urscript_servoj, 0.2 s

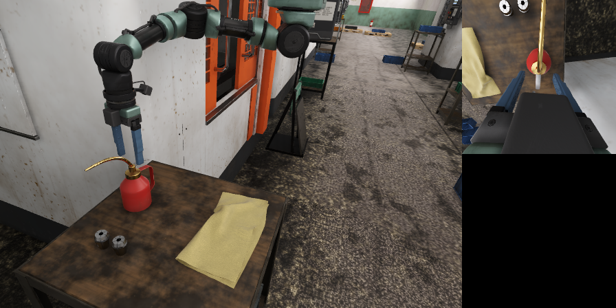R joints 69 99 -106 72 104 -78 12, 485 -297 1041, 0 0 -100, -21 -98 0, 60. Torso joints 682. Camera 958 143 1412, -81 -28 -51, -36 93 5
servoj([1.2124, 1.7302, -1.8526, 1.2632, 1.8142, -1.3593, 0.2116])
rq_move(64)
set_torso([0.682])

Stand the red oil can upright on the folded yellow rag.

servoj([1.2018, 1.6931, -1.8664, 1.2504, 1.7866, -1.3357, 0.2145])
